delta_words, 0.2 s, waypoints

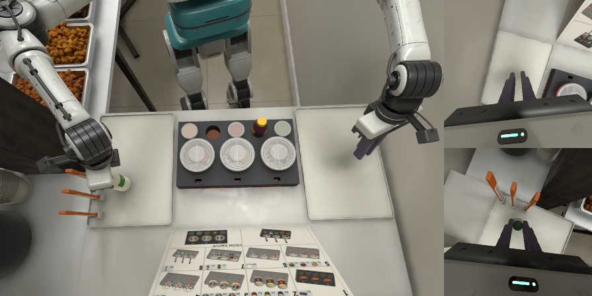R -334 662 123, -33 94 -9, -28 0 96, 27. L 365 640 185, 11 97 -23, -90 0 -44, 16. Camera 807, -2 96 30, 100 2 0

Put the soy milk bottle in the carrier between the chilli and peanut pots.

R right 11 up 36 away 11 ccw 1 close 8 L right 1 up 1 away 1
